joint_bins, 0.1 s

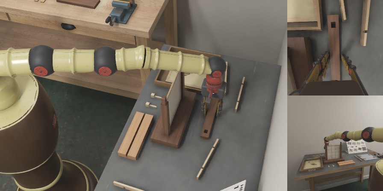R joints 0 91 -4 20 0 73 -69, 896 6 28, 0 0 -100, 94 -35 0, 46. Torso joints 350. Camera 690 -983 1355, -5 64 -77, 100 -3 -9

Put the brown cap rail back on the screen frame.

128 130 128 125 128 130 128 52 128
